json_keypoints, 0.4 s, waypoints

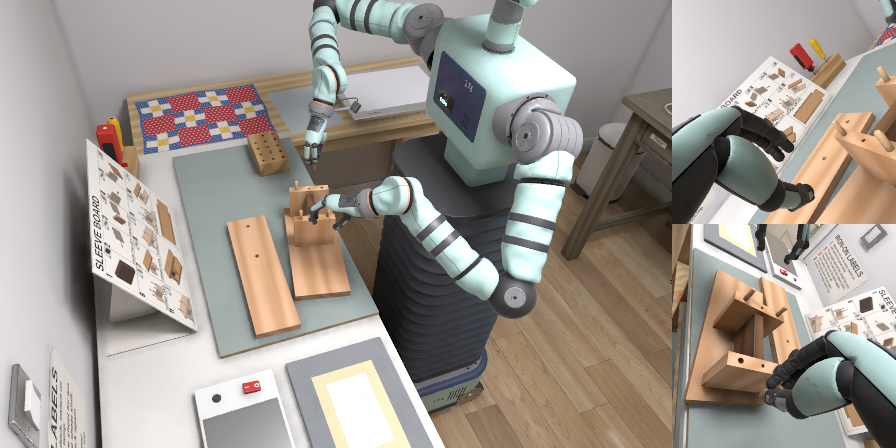R 355 -149 1032, 0 0 -100, 71 70 0, 0, tips 13 34 104, 19 45 104, 5 46 105. L 408 81 1042, 26 -25 -93, -83 44 -35, 36, tips 13 -15 105, 18 -64 106, 4 -64 105. Base. Camera 721 860 1867, -28 -65 -70, -93 35 5
{"right": {"points": [355.0, -148.9, 1151.9, 347.8, -156.1, 1031.9, 362.0, -142.0, 1031.9], "thumb": [13.3, 34.2, 104.0], "index": [19.4, 44.6, 104.4], "middle": [4.9, 46.2, 105.4]}, "left": {"points": [376.7, 111.2, 1153.9, 384.7, 93.2, 1032.3, 431.0, 68.4, 1051.9], "thumb": [12.8, -15.0, 104.7], "index": [18.1, -63.6, 105.6], "middle": [3.6, -63.8, 105.4]}, "base": [0.0, 0.0, 0.000]}

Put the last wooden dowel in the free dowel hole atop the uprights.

{"right": {"points": [349.5, -103.0, 1139.7, 342.2, -109.8, 1019.7, 356.4, -95.7, 1019.7], "thumb": [13.2, 39.9, 102.0], "index": [18.9, 43.4, 104.0], "middle": [5.1, 42.9, 103.6]}, "left": {"points": [376.8, 111.5, 1153.7, 384.7, 93.6, 1032.0, 431.3, 68.5, 1051.8], "thumb": [12.5, -14.3, 104.8], "index": [18.1, -63.5, 105.6], "middle": [3.4, -64.4, 105.7]}, "base": [0.0, 0.2, -0.001]}
